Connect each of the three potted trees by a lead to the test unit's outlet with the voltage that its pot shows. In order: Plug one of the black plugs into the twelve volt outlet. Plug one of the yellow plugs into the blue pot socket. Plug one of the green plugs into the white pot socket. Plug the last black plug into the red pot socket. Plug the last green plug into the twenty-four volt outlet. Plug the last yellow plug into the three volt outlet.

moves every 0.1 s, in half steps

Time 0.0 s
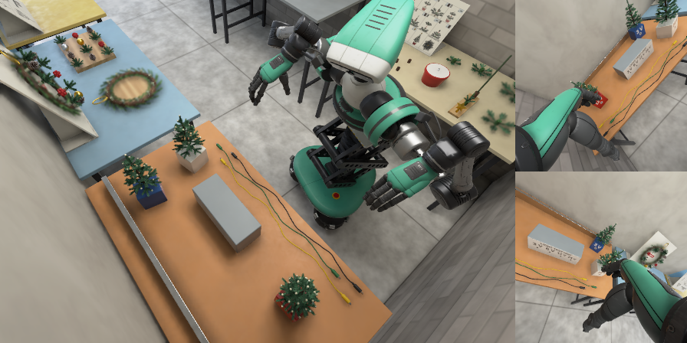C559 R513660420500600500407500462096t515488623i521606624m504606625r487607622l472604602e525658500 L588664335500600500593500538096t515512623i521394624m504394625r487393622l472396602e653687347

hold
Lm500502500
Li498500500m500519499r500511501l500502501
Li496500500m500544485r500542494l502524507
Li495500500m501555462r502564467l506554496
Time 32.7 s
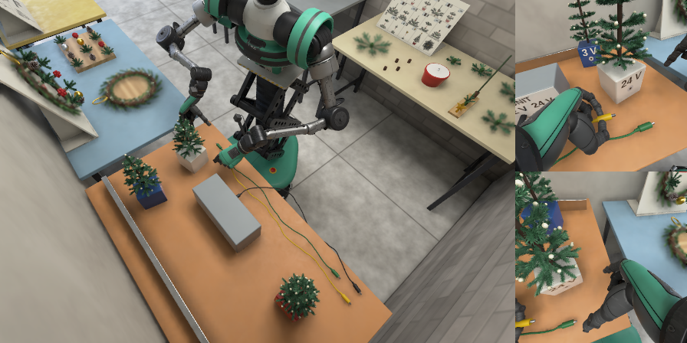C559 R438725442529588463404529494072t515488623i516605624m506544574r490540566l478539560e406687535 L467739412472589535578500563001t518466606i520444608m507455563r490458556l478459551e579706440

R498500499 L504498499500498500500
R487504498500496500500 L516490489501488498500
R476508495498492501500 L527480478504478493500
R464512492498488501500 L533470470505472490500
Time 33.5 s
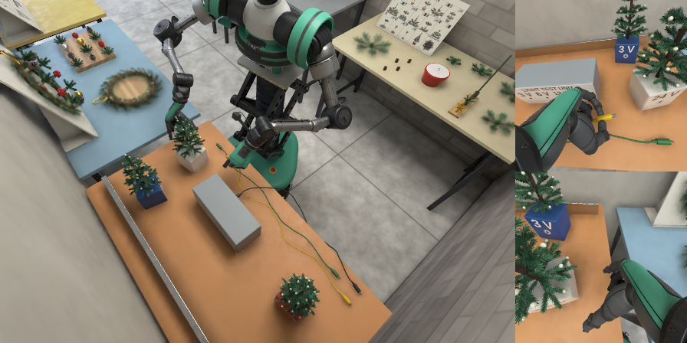C559 R422730437536587467407528475072t515488623i516605624m506544574r490540566l478539560e403684541 L476728402468589531548487587001t518466606i520444608m507455563r490457556l478459551e581705439

R433520470491478498500 L495464470512466490500i500512492
R435518463489480499500 L480466468512466490500i502513492
R439514457487482500500 L468468468514468492500t502485492i503514491
R447508449483486499500 L453468468516468491500t502483490i503516489
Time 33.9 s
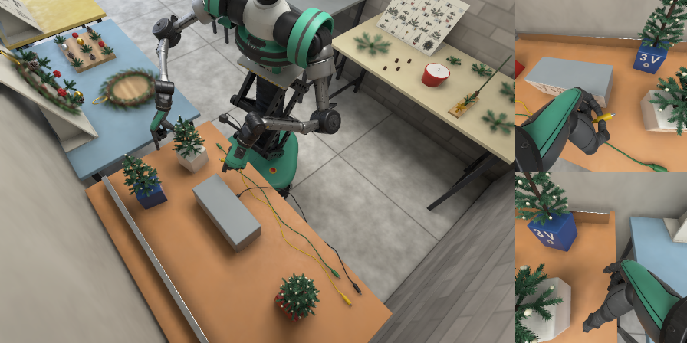C559 R409733428542584466413527459072t515488623i516605624m506544574r490540566l478539560e402682541 L471721394465588532524475594001t518466606i519444608m507455563r490457556l478459551e569706434

R452504443480490497500 L439470470517468493500t501487493i502512492m500499499
R457502440479494498500 L425472472517468495500t501490495i502509494l500499499
R461502439477498500500 L415478475517470495500t501489494i502511493
R465502437478500502500 L407488482518470497500t501487493i501513492
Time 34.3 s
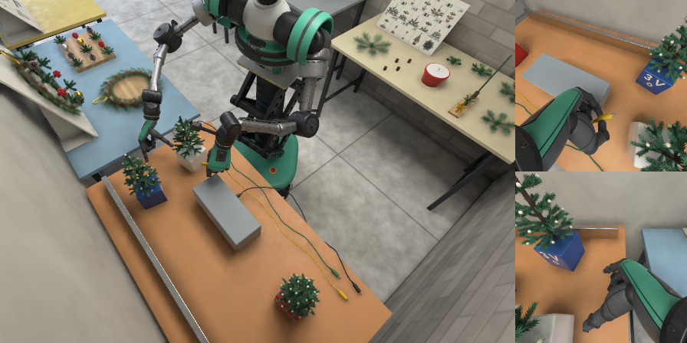C559 R401734416545578457415522452072t515488623i516605624m506544574r490540566l478539560e404684534 L457716389461585535503463593001t518466606i519444608m507454562r490457556l478458550e547703428

R468500434476502503500 L402498485520470498500t502485492i503514491
R470500434476506503500 L403510489521470500500t502483491i503516490l500500501e406462499
R472500433476508505500 L407522494521470500500t502483490i503516489e425454493
R474502435478508509500 L417536495520470503500e443454492
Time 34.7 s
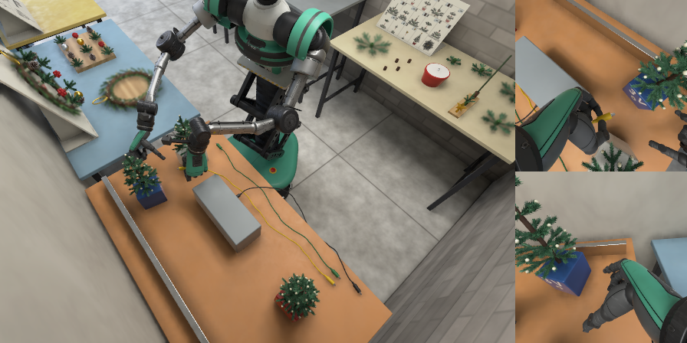C559 R394734401542571443414512451072t515488623i516605624m506544574r490540566l478539560e409687524 L435718386454579540483448584001t518465606i519444608m507454562r490457556l478458551e526694426

R480502439480508510500 L431548493521470506500e451464504
R492500446484508509500 L451566498521470508500e463488517
R503500453488506508500 L470578505519470509500
R513502461 L491578505517472508500
